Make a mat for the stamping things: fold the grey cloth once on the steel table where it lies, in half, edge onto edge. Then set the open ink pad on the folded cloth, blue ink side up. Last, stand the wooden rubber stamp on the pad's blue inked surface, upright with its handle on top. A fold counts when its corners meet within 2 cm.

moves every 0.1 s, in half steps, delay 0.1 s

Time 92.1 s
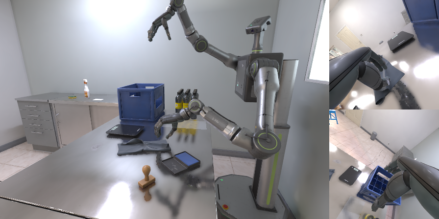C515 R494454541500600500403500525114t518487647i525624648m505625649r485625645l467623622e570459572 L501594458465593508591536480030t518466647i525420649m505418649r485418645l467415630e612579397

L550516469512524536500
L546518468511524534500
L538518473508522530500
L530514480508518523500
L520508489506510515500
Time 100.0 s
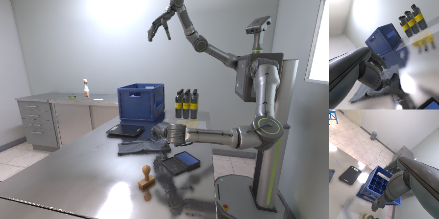C515 R494454542500600500403500525114t518487647i525624648m505625649r485625645l467623622e570459572 L499597446483585550527553420036t517471648i525418649m505418649r485418645l467415630e595563391

hold
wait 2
L504498505500498500500
L505500507500494500500
L506504513500492500500
L508506518500490500500
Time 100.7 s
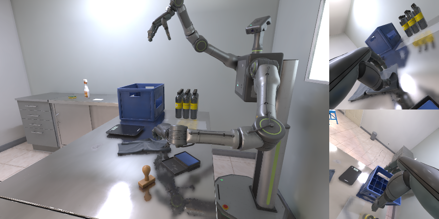C515 R494454541500600500403500525114t518487647i525624648m505625649r485625645l467623622e570459572 L500597447482585550529553420036t517471648i525418649m505418649r485418645l467415630e597563390

L506508522500490500500
L504504525500490500500
L499502527
L493502528
L489500528
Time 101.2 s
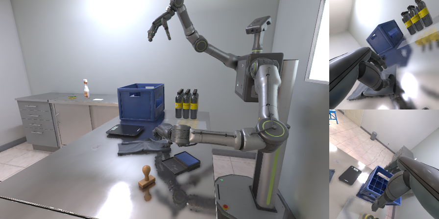C515 R494454542500600500403500525114t518487647i525624648m505625649r485625645l467623622e570459572 L500599451480585549534553422036t517471648i525418649m505418649r485418645l467415630e599566391

L486498529499502502500
L483496530499504502500
L483496530499506502500
L485496531500508500500
L486494529500512500500
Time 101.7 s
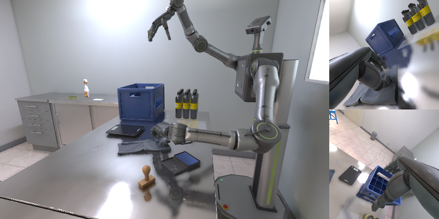C515 R494454542500600500403500525114t518487647i525624648m505625649r485625645l467623622e570459572 L497599457480585549532553421036t517471648i525418649m505418649r485418645l467415630e594569396

L490494526500512500500
L493494521500510500500
L497496514500506500500
hold
hold
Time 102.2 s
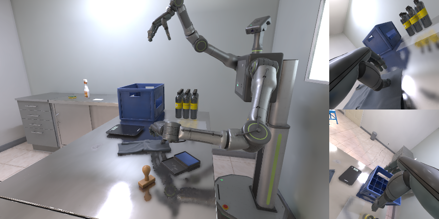C515 R494454542500600500403500525114t518487647i525624648m505625649r485625645l467623622e570459572 L495599461484585550527553419036t517471648i525418649m505418649r485418645l467415630e589570400

hold
L499488502497498501500t500501500i500499500m500499501r500498500l500498500
L493480501494494499500t500502500i500498500m500498501r500497500l500497500
L477470501487490495500m500498500
L461466501482486492500
